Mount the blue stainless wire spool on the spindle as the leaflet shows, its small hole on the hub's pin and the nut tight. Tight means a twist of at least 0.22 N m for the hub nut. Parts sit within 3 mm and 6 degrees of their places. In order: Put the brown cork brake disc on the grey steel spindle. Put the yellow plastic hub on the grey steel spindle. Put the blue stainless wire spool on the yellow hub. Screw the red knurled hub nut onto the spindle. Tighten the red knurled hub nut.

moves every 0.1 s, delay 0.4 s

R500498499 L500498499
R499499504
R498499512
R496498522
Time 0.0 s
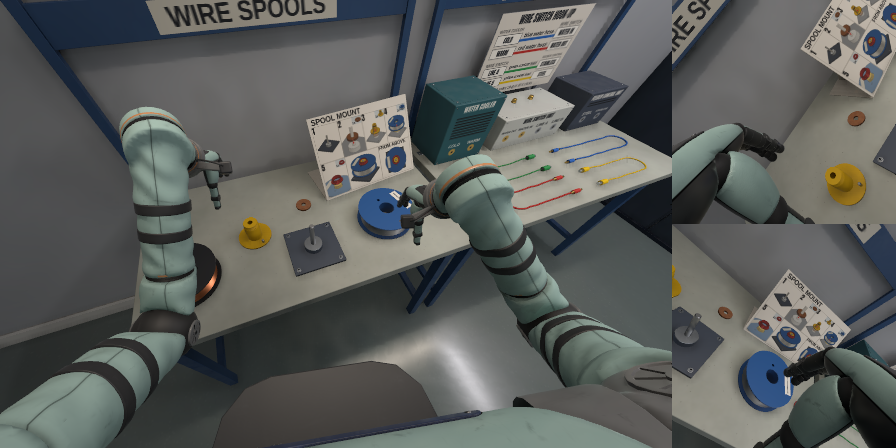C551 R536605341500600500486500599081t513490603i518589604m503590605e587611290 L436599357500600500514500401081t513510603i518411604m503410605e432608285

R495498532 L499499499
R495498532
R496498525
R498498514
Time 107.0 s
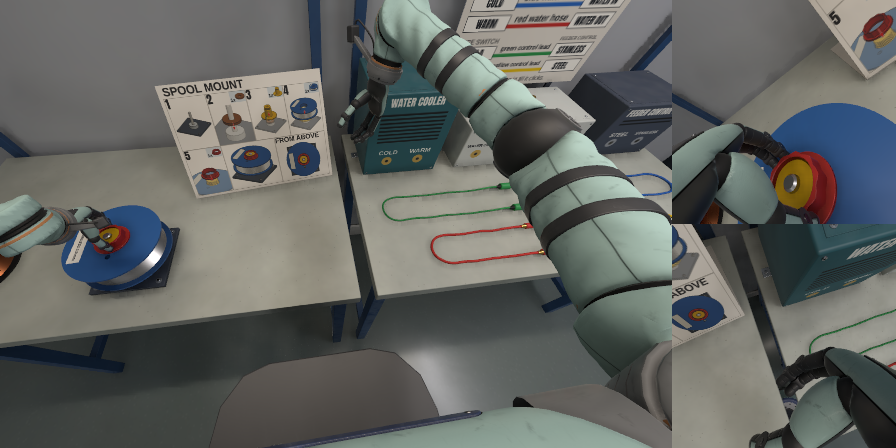C556 R506589375433562458552579532050t513508605i520571605m505571606e565557324 L374626329500600500553500415051t513493605i520429606m505429605e369537252

Lt496483498i500508500m501509499
Lt500499500i500500501m500501500
Lt500501500i500499500m500499500
Lt500501500i500499500m500498500
Lt499502500i500498500m500498500
Lt500502500i500498500m500498500
Lt499509499i500491499m501492499
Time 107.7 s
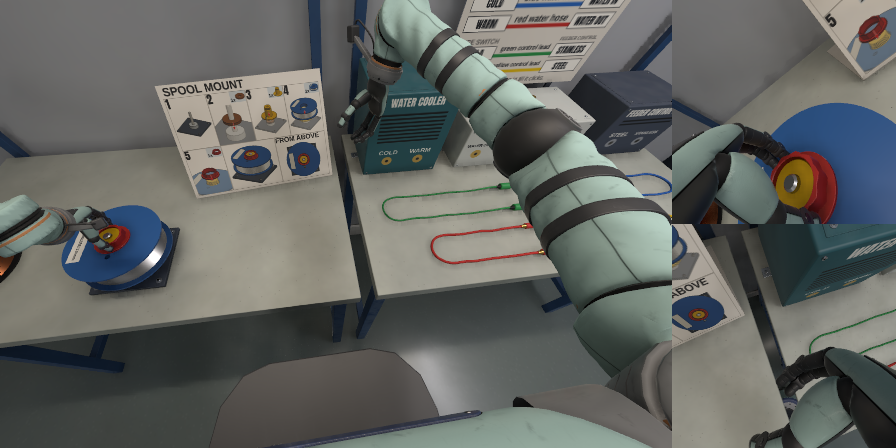C556 R506589375433562458552579532050t513508605i520571605m505571606e565557324 L374626329500600500551500414052t514493605i520428606m505429605e369537252

Lt500512499i500490499m501485499
Lt500514498i500490499m501485499
Lt500509499m500490500
Li500496499m500497500
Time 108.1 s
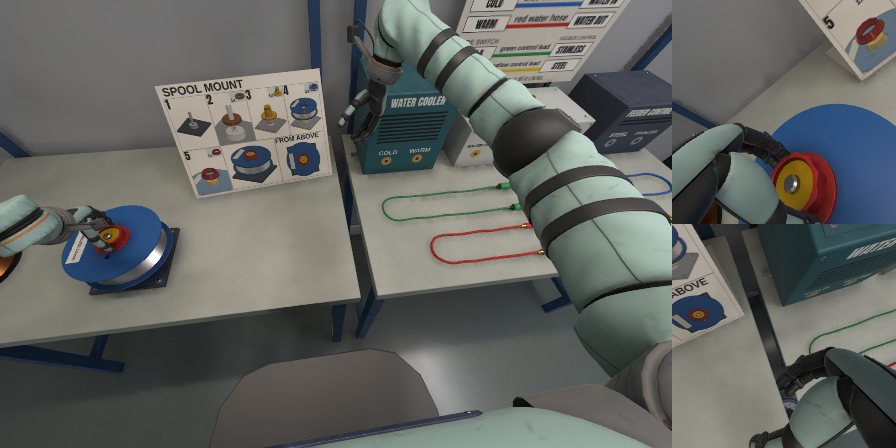C556 R506589375433562458552579532050t513508605i520571605m505571606e564557324 L374626329500600500550500413058t513496605i520425606m504426605e368536252

Li500497500
hold
hold
hold
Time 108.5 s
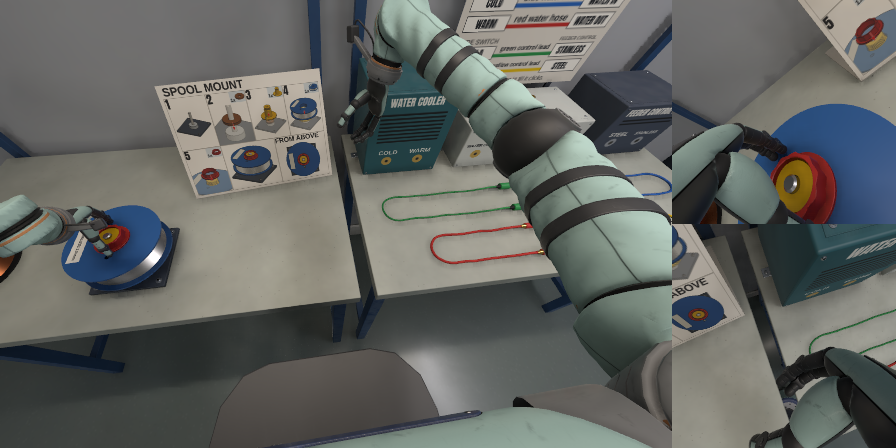C556 R506589375433562458552579532050t513508605i520571605m505571606e564557324 L374626329500600500550500413081t513509603i520414605m505411605e368536252

hold
L501494499
L501488499
L501481499
L501476499
L499470498500498500500
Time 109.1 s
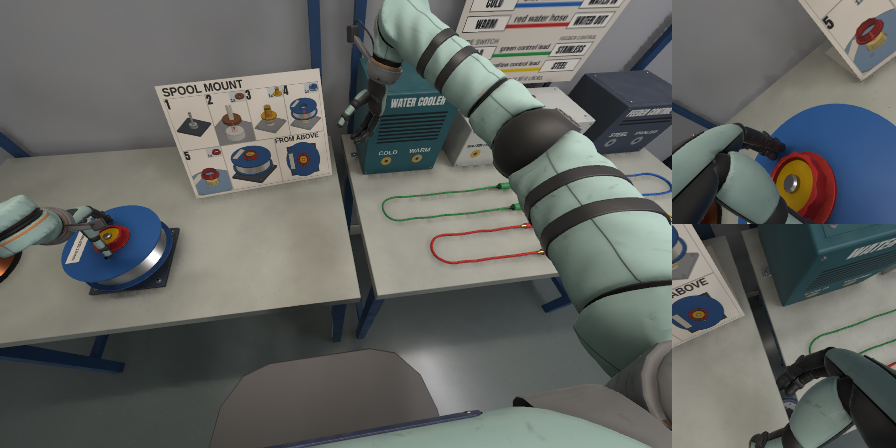C556 R506589375433562458552579532050t513508605i520571605m505571606e564557324 L374626329500600500550500413081t513511603i520411604m505410605e368536252

L493464497500495500500
L486467497500491500500
L480477496500486500500
L476485496500483500500
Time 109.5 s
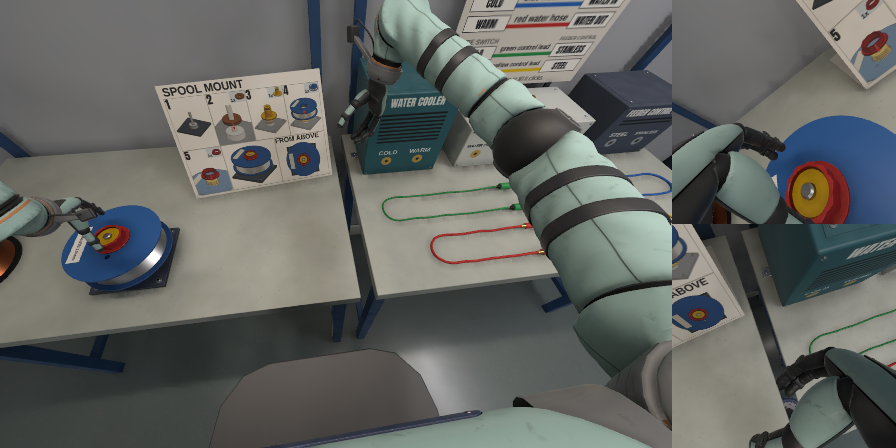C556 R506589375433562458552579532050t513508605i520571605m505571606e564557324 L373617329500600500550500413081t513511603i520411604m505410605e368534249

L475488496500482500500
L475489496500482501500
L476490495500483501500
L480491496500485500500
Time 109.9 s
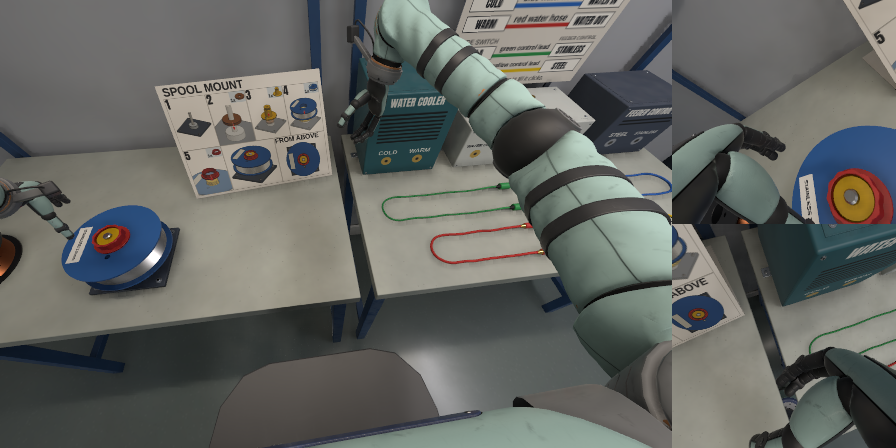C556 R506589375433562458552579532050t513508605i520571605m505571606e564557324 L366606328501600500564500423081t513511603i520411604m505410605e368530243

L485493497500489500500
L491495498500494501500
hold
hold
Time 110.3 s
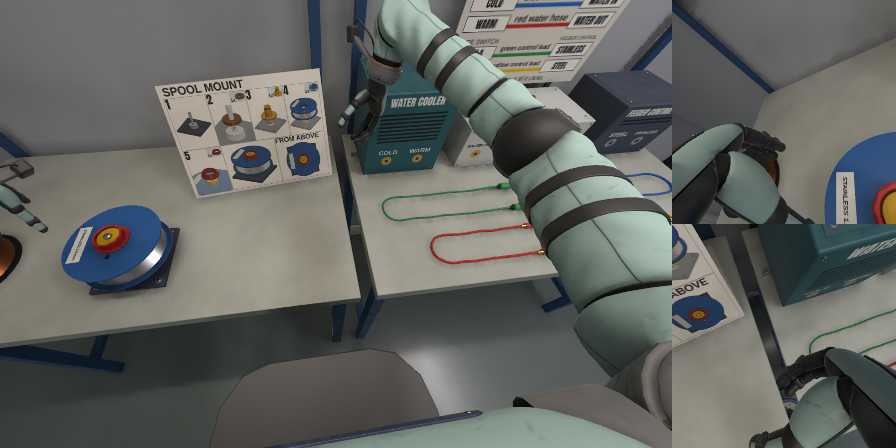C556 R506589375433562458552579532050t513508605i520571605m505571606e564557324 L355602326501600501582500442081t513511603i520411604m505410605e368529243

hold
hold
hold
L501499499
hold
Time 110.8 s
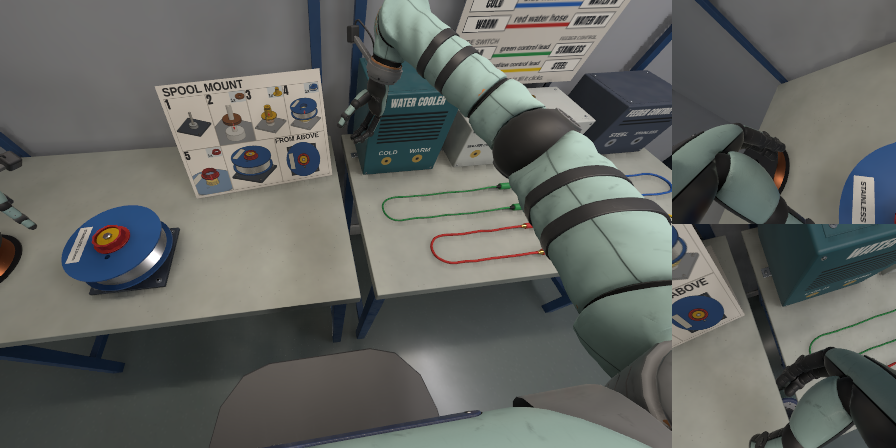C556 R506589375433562458552579532050t513508605i520571605m505571606e564557324 L351601326501600500586500449081t513511603i520411604m505410605e368529243

hold
hold
L502498499500499500500
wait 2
L501498499
hold
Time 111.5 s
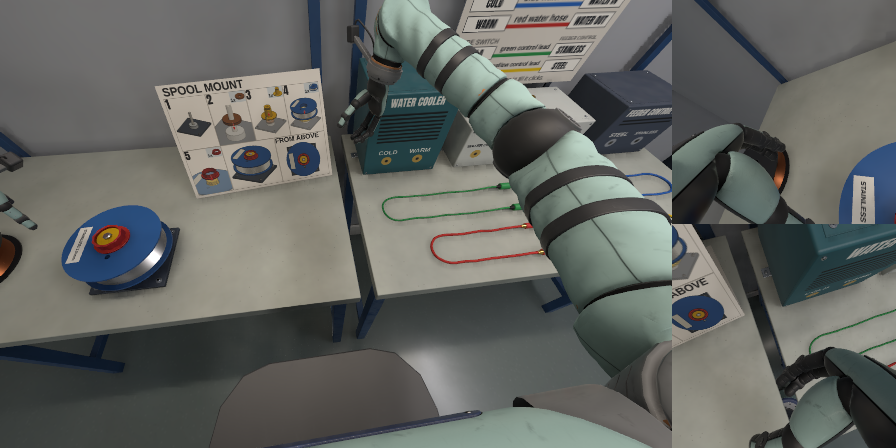C556 R506589375433562458552579532050t513508605i520571605m505571606e564557324 L351601326500600500586500449081t513511603i520411604m505410605e368529244

hold
hold
hold
hold
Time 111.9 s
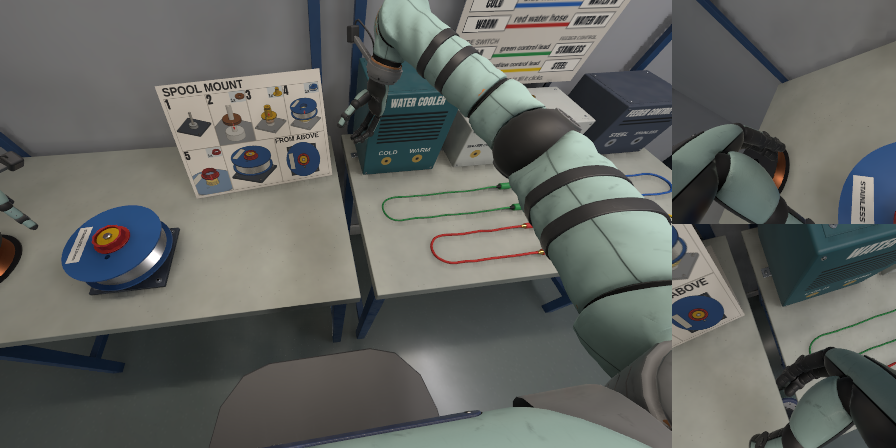C556 R506589375433562458552579532050t513508605i520571605m505571606e564557324 L351601326501600500586500450081t513511603i520411604m505410605e368529244

hold
hold
hold
hold
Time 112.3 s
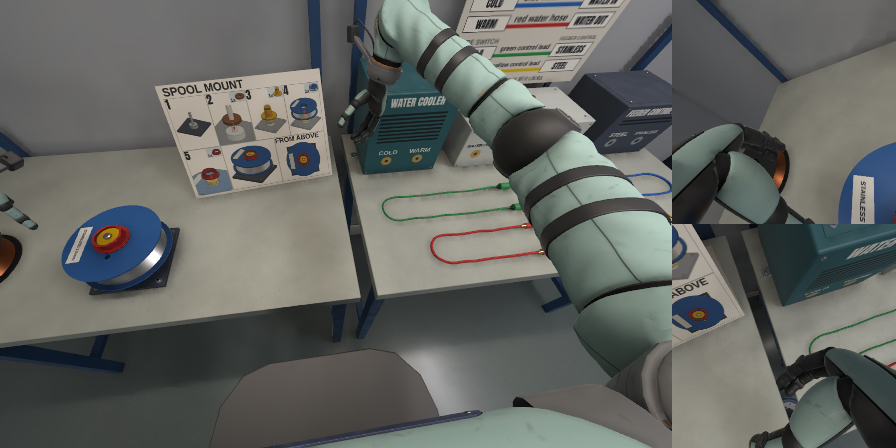C556 R506589375433562458552579532050t513508605i520571605m505571606e564557324 L351601326501600500586500450081t513511603i520411604m505410605e368529244

done
